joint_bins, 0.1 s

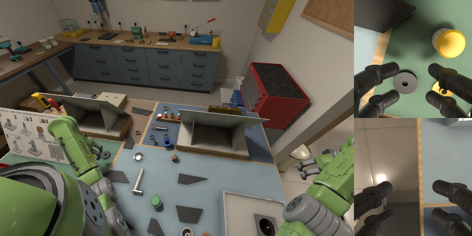R joints 43 3 76 34 119 149 -14, 430 -519 171, 0 0 -100, 0 100 0, 44, tips 18 -30 146, 18 30 147, -18 30 147, -18 -30 147. L joints 50 -4 49 73 105 165 -15, 351 520 104, 1 0 -100, -34 94 -1, 32, tips 18 24 147, 18 -24 147, -18 -24 147, -18 24 146. Torso joints 756. Base. Head 11 47. Camera 111 15 763, 67 13 -73, 19 -98 0

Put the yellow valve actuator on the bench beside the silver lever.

128 128 128 128 128 128 128 91 128 128 128 128 128 128 128 128 128 128 128 128 137 128 129 126 128 128 130 65 128 128 128 128 128 128 128 128 128 128 128 128 128 128 128 128 128 128
